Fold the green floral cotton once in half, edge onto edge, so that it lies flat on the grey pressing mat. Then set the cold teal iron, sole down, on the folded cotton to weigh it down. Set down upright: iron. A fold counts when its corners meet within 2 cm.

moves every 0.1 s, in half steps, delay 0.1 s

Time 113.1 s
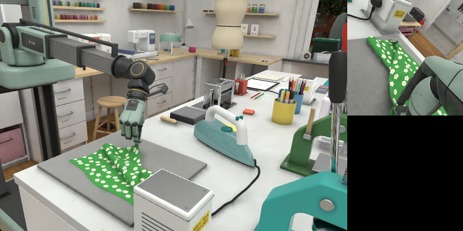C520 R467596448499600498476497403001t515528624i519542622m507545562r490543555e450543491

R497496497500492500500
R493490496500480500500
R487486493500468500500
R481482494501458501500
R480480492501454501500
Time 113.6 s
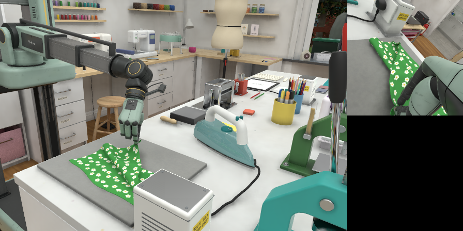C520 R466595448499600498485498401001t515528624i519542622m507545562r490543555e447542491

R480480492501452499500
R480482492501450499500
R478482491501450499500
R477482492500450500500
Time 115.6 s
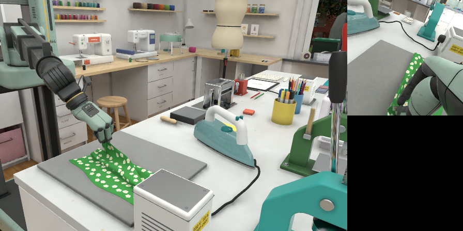C520 R447592441515596523582501442001t515527624i519542622m507545562r490543555e400543461

R463538481539494473500
R461534483533496476500
R460532484525496482500
R458526483515498490500
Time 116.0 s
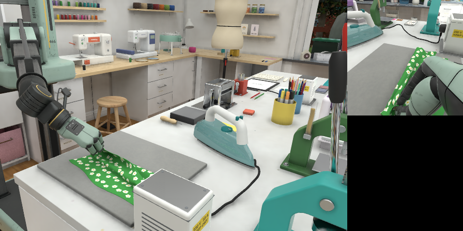C520 R441598439530584546584500445001t515528624i519542622m507545562r490543555e390553449

R460522484
R473514488
hold
hold
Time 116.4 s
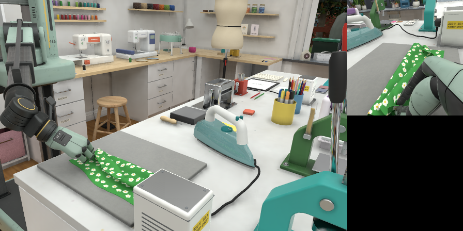C520 R436602436533579551584500446001t515528624i519542622m507545562r490543555e383559445

hold
hold
hold
hold
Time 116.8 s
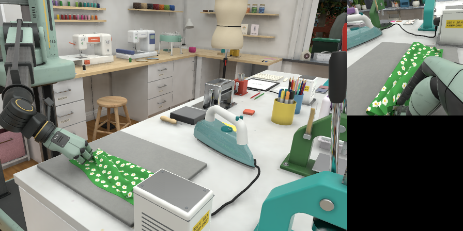C520 R434602436533579552584500446001t515528624i519542622m507545562r490543555e383559444

R501496501
R516478507500504500500
R532458513499508501500
R550436520497514503500
R562424525496516504500
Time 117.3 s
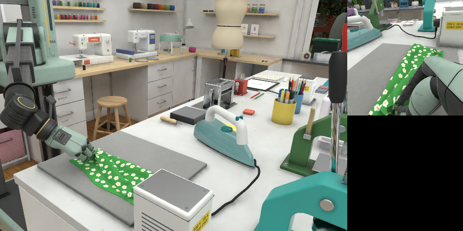C520 R436600437534579551583500445001t515528624i519542622m507545562r490543555e384557446

R570424530493518504500
R578432534493518504500
R582452538493518504500
R583466540494518503500
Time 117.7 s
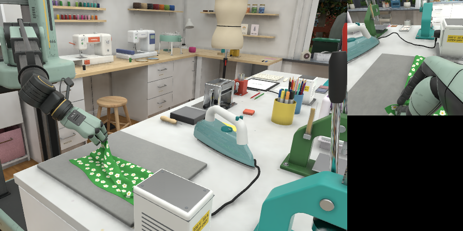C520 R447588441536582545578501437001t515528624i519542622m507545562r490543555e393546454

R582482541494516503500
R581488543494516503500
R573494539496514504500
R562496533497512503500
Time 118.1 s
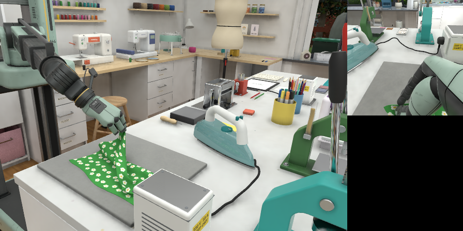C520 R460584447538584539572500430001t515528624i519542622m507545562r490543555e405541464

R540498521
R522498512
R507498504499502499500
hold
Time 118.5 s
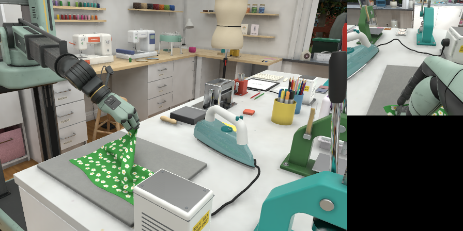C520 R468584452539585536568500427001t515528624i519542622m507545562r490543555e412540470

R500500500
hold
hold
R480498506501496499500
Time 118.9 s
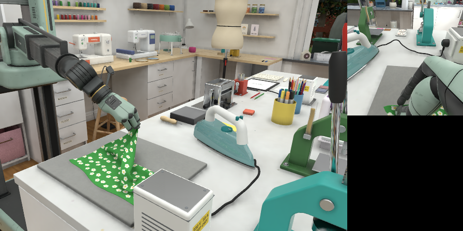C520 R469584452539585536568500426001t515528624i519542622m507545562r490543555e412541471

R461494513506490497500
R440492515507486496500
R431492509508484494500
R429492499507482493500
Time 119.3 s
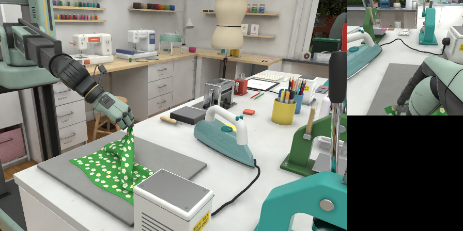C520 R462583454539583540571500430001t515528624i519542622m507545562r490543555e407541470

R430492487507482493500
R437494479507484493500
R445494476507486496500
R464496483506490497500
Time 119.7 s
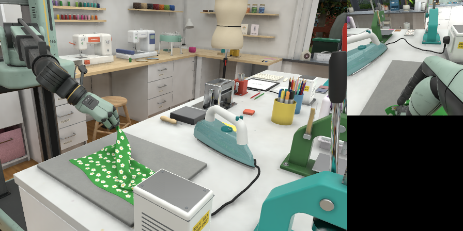C520 R451582452538580546577500437001t515528624i519542622m507545562r490543555e396541466

hold
hold
hold
hold
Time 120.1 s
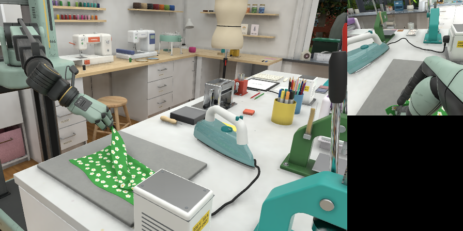C520 R448582451537579549580500439001t515528624i519542622m507545562r490543555e393541461

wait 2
R484514482500498500500
R468528464500496500500
R455544449500494500500
R451550444500494500500
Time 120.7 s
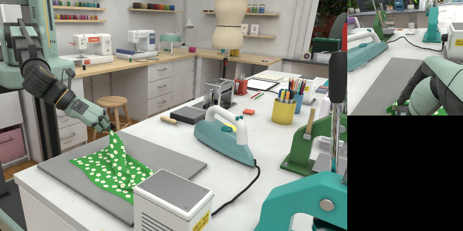C520 R445584448537579549580500440001t515528624i519542622m507545562r490543555e391543459

R454554446500494500500
R456554450500494500500
R460556455500494500500
R463556457500494500500
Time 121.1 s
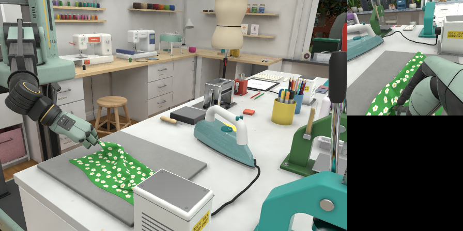C520 R437593439535579551582500443001t515528624i519542622m507545562r490543555e385550450

R469550463500494500500
R474542470
R484526482499496501500
hold
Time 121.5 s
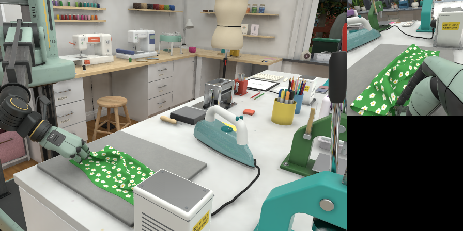C520 R433601433534578552584500446001t515528624i519542622m507545562r490543555e381558442

R497504497
hold
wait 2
R486500495
R471500490
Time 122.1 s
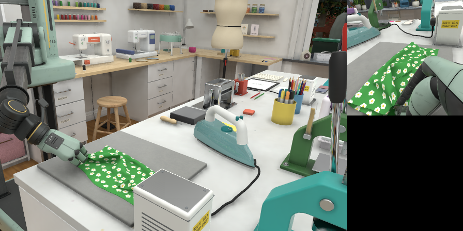C520 R432602433533579552584500446001t515528624i519542622m507545562r490543555e381559441

R461500486
R464500486
R476500491
hold
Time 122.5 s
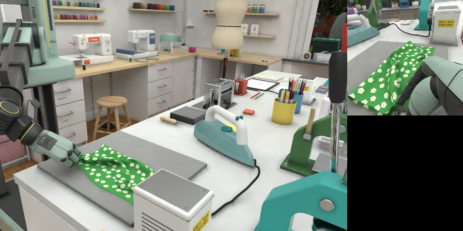C520 R427602431533579552584500446001t515528624i519542622m507545562r490543555e376559440

hold
hold
hold
Ri500499500m500500501r500499501
Rt501503500i498509503m500499505r500498504
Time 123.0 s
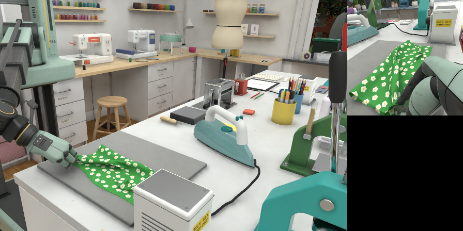C520 R425602430533579552584500446001t515528624i519542622m507545562r490543555e375559439

Rt500501500i496520503m500498510r500496507
Rt500498501i496525503m500499508r500499506
Ri497520501m500500506r500499506
Ri499509500r500500505
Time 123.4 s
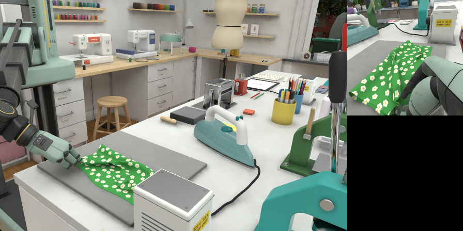C520 R425602430533579552584500446010t515528624i515562626m507544572r490540562e375559439

Rm500500502
hold
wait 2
R491484486
R482470475t500496500i500504500
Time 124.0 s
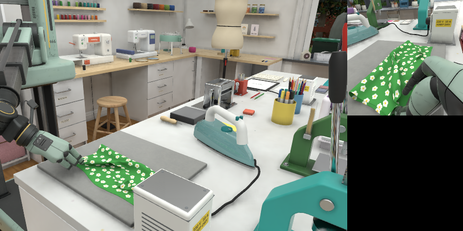C520 R425602430533579552584500446014t515527625i515567626m507544574r490540566e375559439

R475458465t500493500i500507500
R475456465t500494500
R481468474
R490482488
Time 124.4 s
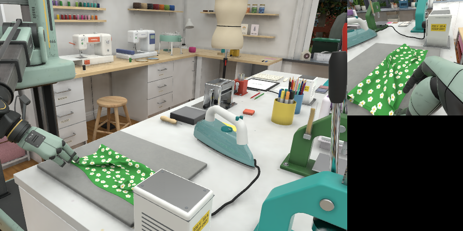C520 R422597426533579552584500446022t515521625i515572626m507544574r490540566e372555435

hold
hold
hold
R511492494500510503500t500503500i500497500
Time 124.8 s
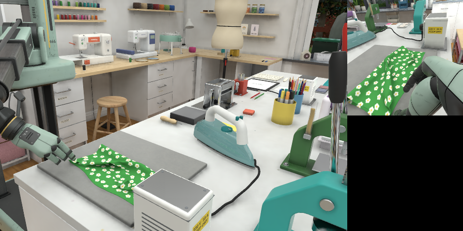C520 R420595424533579552584500446023t515521625i515574626m507544574r490540566e371553434

R522488491497518509500t500505499i500495499r500500499
R535480486496530513500t501509498i501491498m500500498r500500497
R542478485495536517500t500501500i500498500m499500500r500500499
R548474481494540519500r500500501
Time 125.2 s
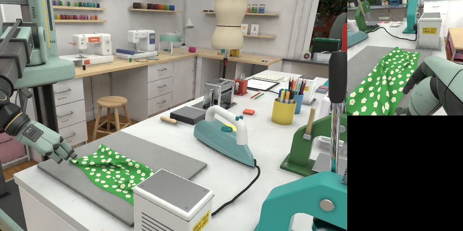C520 R423593423534580549580502440016t515525624i515569625m507544574r490540565e374550436

R550472481494542519500i499503501m500500502
R550472481492544520500m500500501
R550474481492544520500
R552476480492544520500
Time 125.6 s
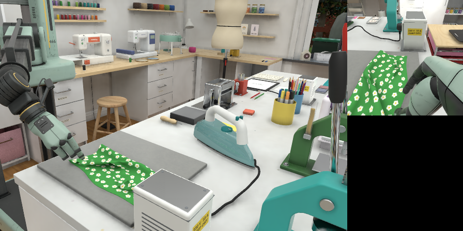C520 R432589419535586537561509421018t515524624i515570626m506544574r490540566e383543442

R552480480494542519500
R553484478494542519500
R553488478494542519500
R553490478492544520500
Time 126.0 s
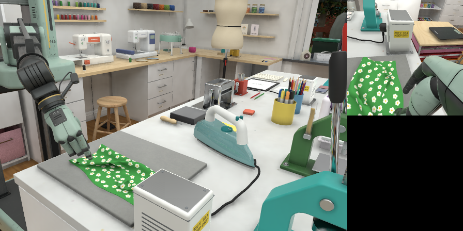C520 R440586415533591525539511409018t515524624i515570626m506544574r490540566e395538447

R555496480492544520500
R556500478492544520500
R556504478492542520500
R556506476492542520500
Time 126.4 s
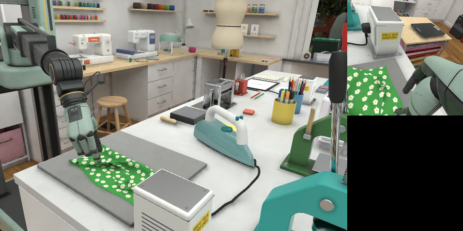C520 R449586411527595515514511402018t515524624i515570626m506544574r490540566e411535451

R556508476492542520500
R556510476495544520500
R557512477495544520500
R556512476495544520500
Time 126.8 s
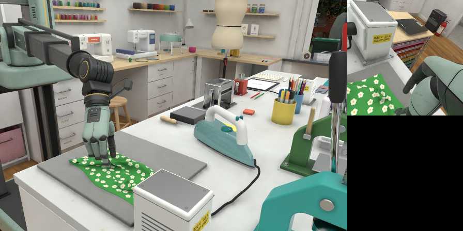C520 R456587408520598506493508401018t515524624i515570626m506544574r490540566e428535451

R554512477492542520500
R548510481492536517500
R536508485495528514500
R524506489
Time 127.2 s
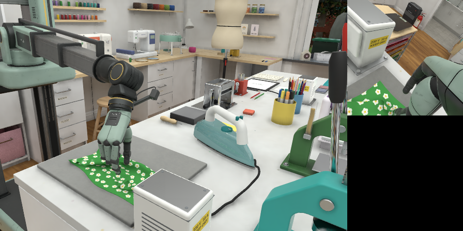C520 R465590404509600499467502406018t515524624i515570626m506544574r490540566e447537449

R511502494499508504500
hold
hold
hold
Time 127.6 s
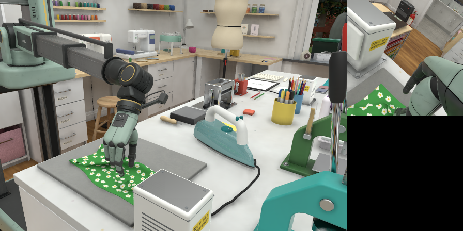C520 R467590402507600497462500408018t515524624i515570626m506544574r490540566e453538448

R501522501
R501542501
R501556501
R500554500
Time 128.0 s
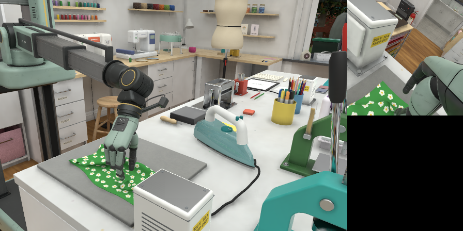C520 R468594403506600497462500407018t515524624i515570626m506544574r490540566e454541448

R499544499
R499536499
R499520499
hold
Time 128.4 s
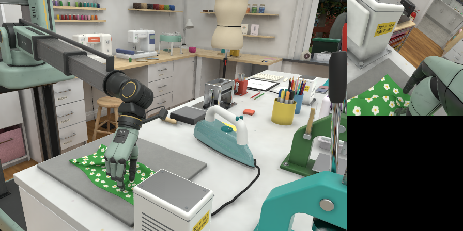C520 R467602403506600497462500407018t515524624i515570626m506544574r490540566e454548448

hold
hold
R500500500t500502500i500498500
Rt500506500i500494500
hold
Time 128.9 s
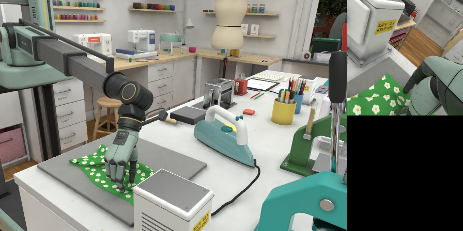C520 R467602403507600497462500407017t515525624i515569626m506544574r490540566e453549448

Rt500505500i500494500
Rt500504500i500494500
Rt500504500i501494500
Rt500504500i501494500
